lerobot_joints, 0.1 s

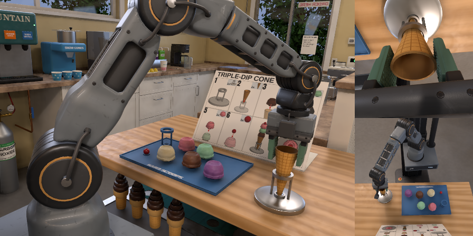R joints 36 25 92 0 64 -36, 446 -287 123, 0 0 -100, 0 -100 0, 52. Torso joints 496. Base. Camera -215 -395 374, 82 51 -26, 54 -84 4
{"j1.pos": 36.5, "j2.pos": 24.6, "j3.pos": 91.8, "j4.pos": -0.3, "j5.pos": 63.5, "j6.pos": -36.2, "grip.pos": 55, "t1.pos": 495.7, "forward.pos": 0.0, "left.pos": 0.0, "turn_left.pos": 0.0}

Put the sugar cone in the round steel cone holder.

{"j1.pos": 36.5, "j2.pos": 24.6, "j3.pos": 91.9, "j4.pos": -0.3, "j5.pos": 63.5, "j6.pos": -36.2, "grip.pos": 75, "t1.pos": 495.6, "forward.pos": 0.2, "left.pos": 0.0, "turn_left.pos": 0.0}
